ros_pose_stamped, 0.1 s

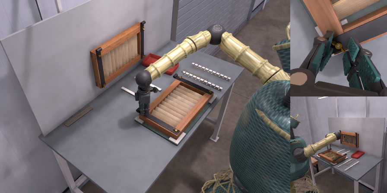R 645 248 76, 0 0 -100, -86 51 0, 30. Base. Camera -108 895 1127, 55 -48 -69, -66 -75 0
pose: {position: {x: 0.6455, y: 0.2477, z: 0.0761}, orientation: {x: -0.493, y: 0.870, z: -0.001, w: 0.000}}
gripper: {position: 0.0302}
base: {forward: 0.0000, left: 0.0000, turn_left: 0.000}

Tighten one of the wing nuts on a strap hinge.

pose: {position: {x: 0.6470, y: 0.2476, z: 0.0710}, orientation: {x: -0.505, y: 0.863, z: -0.001, w: 0.000}}
gripper: {position: 0.0402}
